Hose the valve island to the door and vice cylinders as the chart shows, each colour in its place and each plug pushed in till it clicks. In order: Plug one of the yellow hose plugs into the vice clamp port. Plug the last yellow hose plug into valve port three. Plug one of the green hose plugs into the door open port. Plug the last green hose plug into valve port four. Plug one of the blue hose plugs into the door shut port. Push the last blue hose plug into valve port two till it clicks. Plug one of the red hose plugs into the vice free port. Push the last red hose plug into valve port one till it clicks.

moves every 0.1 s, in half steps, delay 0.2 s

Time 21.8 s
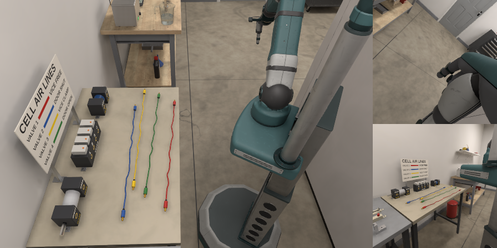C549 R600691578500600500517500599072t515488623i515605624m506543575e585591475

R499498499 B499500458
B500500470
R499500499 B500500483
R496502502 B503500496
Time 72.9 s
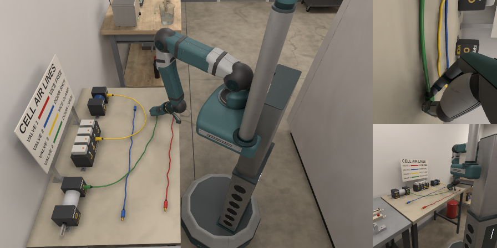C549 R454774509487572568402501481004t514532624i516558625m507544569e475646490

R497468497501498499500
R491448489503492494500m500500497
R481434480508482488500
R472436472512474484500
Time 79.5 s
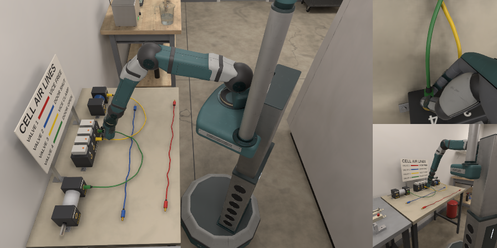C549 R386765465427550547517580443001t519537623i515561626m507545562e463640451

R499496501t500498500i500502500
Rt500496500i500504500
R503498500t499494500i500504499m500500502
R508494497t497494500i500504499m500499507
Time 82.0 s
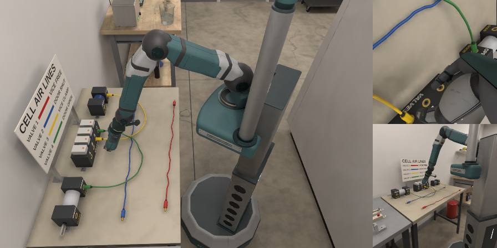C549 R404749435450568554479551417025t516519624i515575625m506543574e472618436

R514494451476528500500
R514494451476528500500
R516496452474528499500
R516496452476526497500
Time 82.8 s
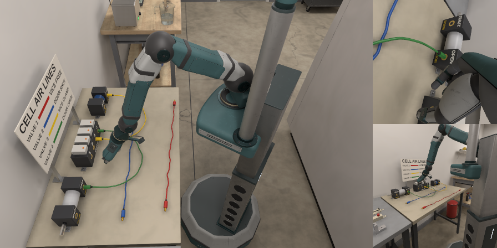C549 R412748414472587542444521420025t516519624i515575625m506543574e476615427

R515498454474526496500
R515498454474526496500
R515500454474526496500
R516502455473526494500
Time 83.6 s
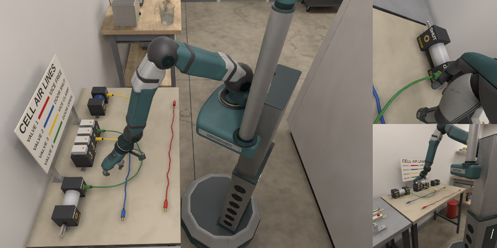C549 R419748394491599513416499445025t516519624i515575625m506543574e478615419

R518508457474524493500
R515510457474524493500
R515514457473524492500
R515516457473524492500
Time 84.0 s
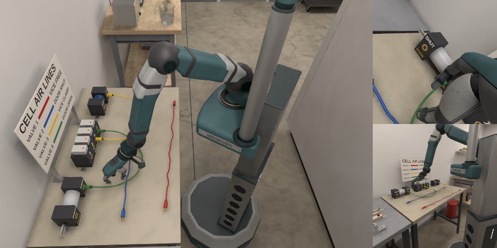C549 R422749384497600495407495463025t516519624i515575625m506543574e479617415

R516520455473524492500
R518526457473524492500
R518542457474524490500
R515554460474522490500
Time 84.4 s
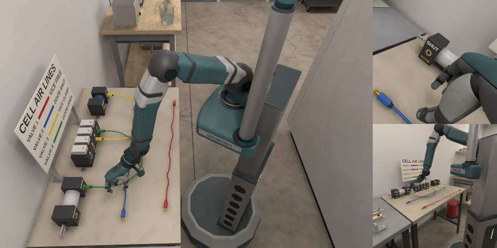C549 R426753374501597475402496481025t516519624i515575625m506543574e479621410

R511552473481514494500
R506542487491506498500
R503524497
hold
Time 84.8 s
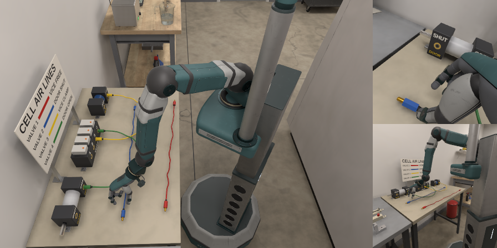C549 R429762366502591459400501496025t516519624i515575625m506543574e477631404

R500500500500500500500
hold
R500502500t500507500i500495500
R501510493500498500500
R501520484i500495500
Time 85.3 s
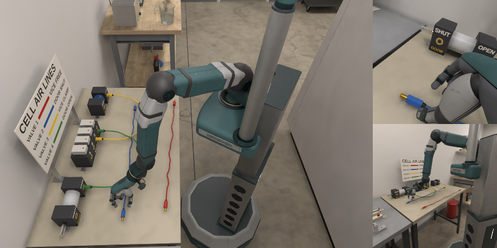C549 R429766364502590457400501497025t516519624i515575625m506543574e476634403

R501528484500496500500t500505500i500495500
R499530489t499504500i499495500
R501524496t499504500i499495500
R500516500t500504500i500494500
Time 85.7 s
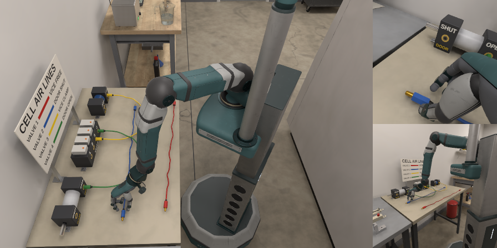C549 R429771362503591458400501495014t516527625i516568626m506543574e476638401

R499508501500500500500t500504500i501494500
Rt500505500i501494500
Rt500505500i501494500
Rt500504499i500495499
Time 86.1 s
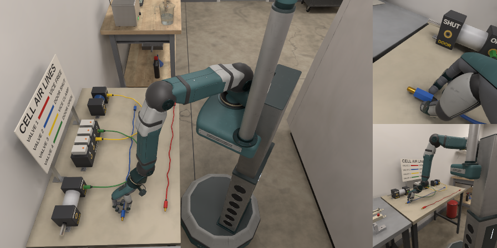C549 R429774361503590458400501495007t515531625i516562626m506543574e476642401

Rt501513495i502486494m500500498
Rt502522491i504477490m500500497
Rt503526489i505475488
Rt501519493i502483493m500500497
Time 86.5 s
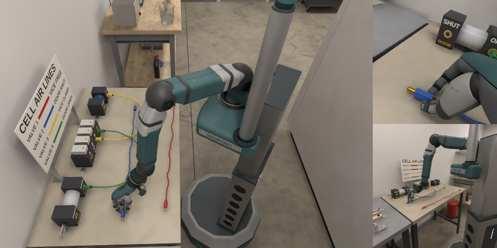C549 R429774361503591458400501495004t516533624i516559625m506543573e476642401

R500500500t501511497i500490497m500500497
Rm500500497
R500496500m500500497
R500478500499502499500t501511497i501489496m500500497
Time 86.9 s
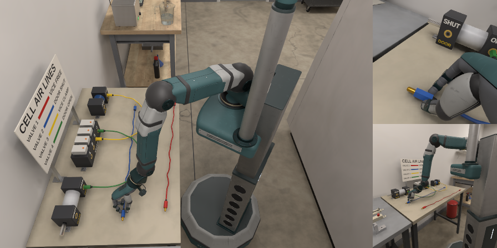C549 R429774361503591458400501495003t515533624i516560625m506544570e476642401

R499456499497504497500
R496438499492512490500m500500497
R490434499488522484500
R489446498485526481500
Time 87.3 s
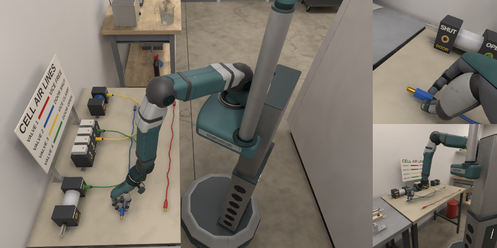C549 R429767361504590456400503498004t515533624i516559625m506544566e477638401

R490464496485528481500m500501498
R491478498485528481500
R489484498485528484500
R490488499485528484500
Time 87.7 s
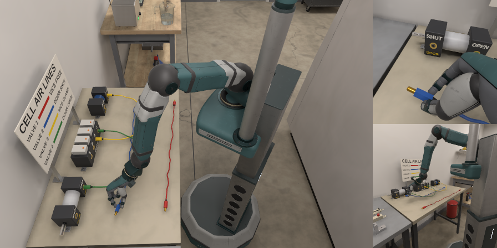C549 R427757360506584445403518517004t515533624i516559625m506544564e479628404

R490490499486528482500
R489494498486528482500
R490496496486530482500
R491498498486530482500
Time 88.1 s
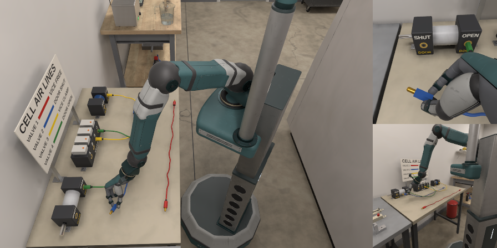C549 R425754359504576436412533534004t515533624i516560625m506545563e479626404

R491500498488530484500
R489502498488530484500
R489502498488530484500
R491502498488530484500
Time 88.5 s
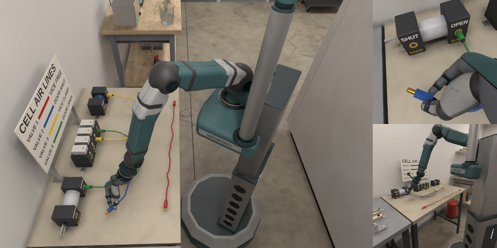C549 R422754358498569428426548548004t515533624i516560625m506545563e479626404

R491504498488530484500
R490504496488532484500
R489504498491532483500
R489506498491530483500
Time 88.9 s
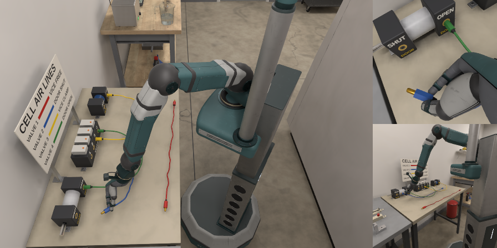C549 R420754357489563423446561558004t515533624i516560625m506545563e479627403

R487506496489532485500
R487506496489532485500
R486506495492532485500t503512497
R484510494492532485500
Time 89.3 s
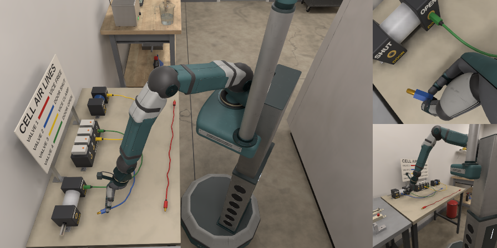C549 R417755356477559422468571563004t514533624i516560625m506545563e479629403

R478514494491532486500
R463528496494528489500
R449540497497522492500
R440536497498516496500t503513496i502488496
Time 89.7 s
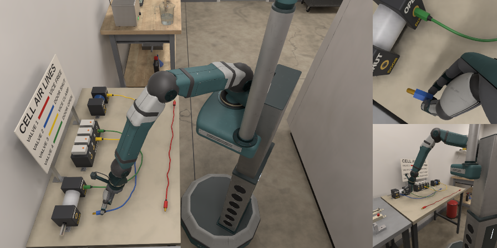C549 R412758355465557426492577563004t515533624i516560625m506545563e478633401

R443524500499510499500t503515495i502486495
R460510502t503518494i503483494
R479502503t503520492i503481492
R490498502t503518493i503483493
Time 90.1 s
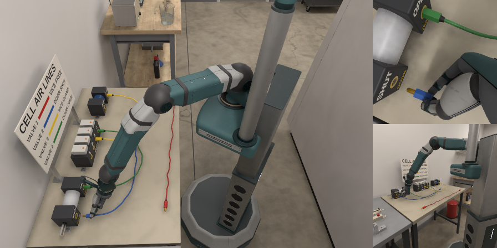C549 R400765354460558429501578563004t515533624i516560625m506545563e474646402

R493500502t502511497i501490497m500501499
Ri502490497
R497500500
hold
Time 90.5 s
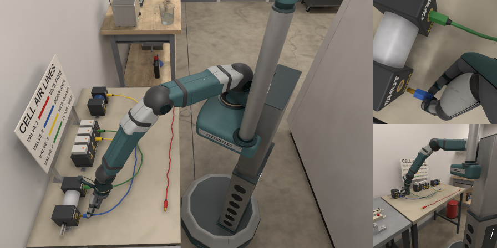C549 R397765354460558429501578563004t515534624i516560625m506545563e473648402

hold
hold
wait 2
R494498500496510502500
R487496499492516500500
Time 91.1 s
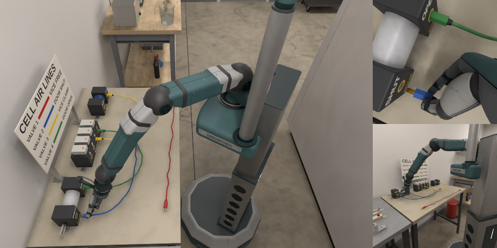C549 R397765354460558429500578563004t515534624i516560626m506546562e473649403

R489498501
R492500500497504500500
R494500500
R494498500500500500500
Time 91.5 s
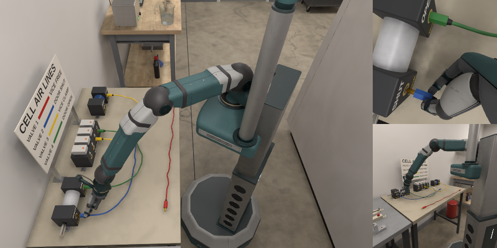C549 R395765354454555430505580560004t515534624i516560626m506546562e473650403

hold
hold
R500500500
hold
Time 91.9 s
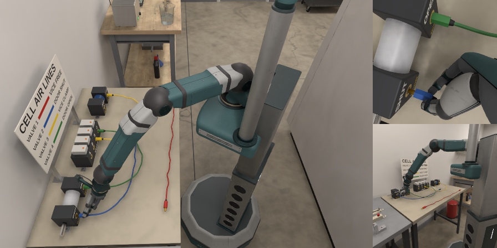C549 R394765354454555430505580560004t515534624i516560626m506546562e473650403

Rt503513495i502486495m500499501
R496498499t504519492i503480492
R491496498499502501500t504520492i503479492
R489494498t504523491i504476490
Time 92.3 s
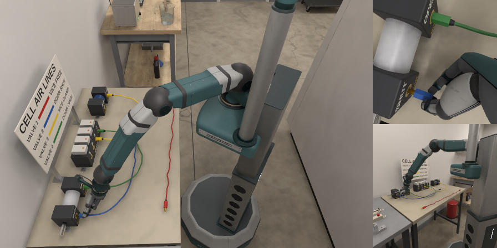C549 R394765354454555430505580560004t516534624i516560625m507545563e473650403

R487496499t504527489i505472487
R483496498t505530486i507468484
R480494495t506534483i508464481
R480492495t507537480i509460477
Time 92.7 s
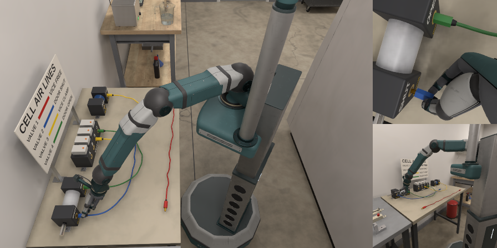C549 R393764353453554430505580559002t515535624i515560625m507545563e473651403

R474490496t508540477i510457473
R470488494t507540476
R468488493m500500499
R471490493t509538477i510455472
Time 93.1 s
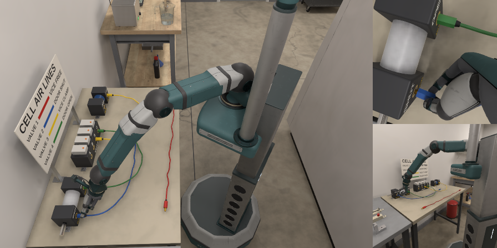C549 R391764353454555431506580560001t513538623i515562626m507545563e473653403

hold
R497500497t510534480
R511504502
R513506504
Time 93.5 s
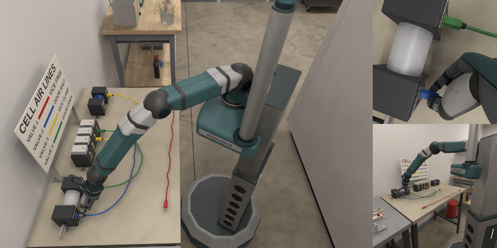C549 R389764353453555431506580560000t510542621i515565626m507545562e472654403

R514506505
hold
Rt509537478i509455473
hold
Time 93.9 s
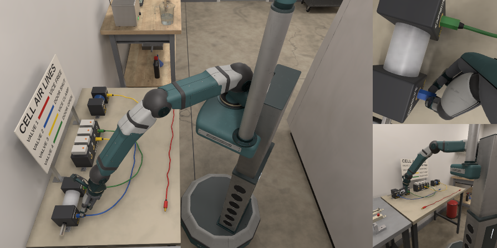C549 R390764354452554430505581559000t512540622i516562626m507545562e472653404

hold
R503498500t504521491i504475490
R499496499500500500500t499500500i500499500
R499496499t500498500i501502500
Rt501496500i501504500
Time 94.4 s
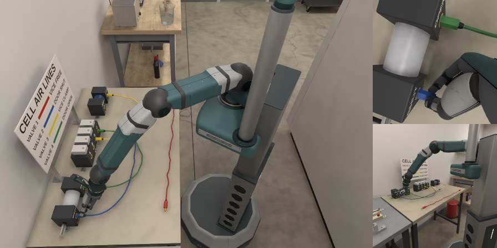C549 R390764354453554430505581559000t512539622i515562626m507545562e472653404

Rt502490500i501506499m500500502
Rt503489501i500505499m500499507
Rt502492501i499503499m500498508
R501500501t502496501i499499500m500499507
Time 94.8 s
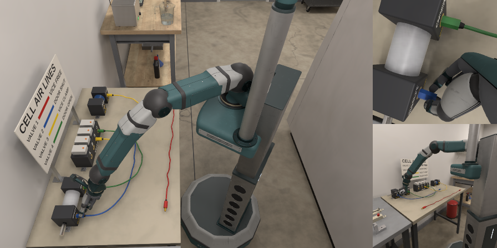C549 R389764353452554430504581559007t512534623i516567626m507545562e472653403

Rt501499501i499497500m500500506
Rm500500502
R501496501t500493501i500506500m500500502
R508482512501498501500m500501502
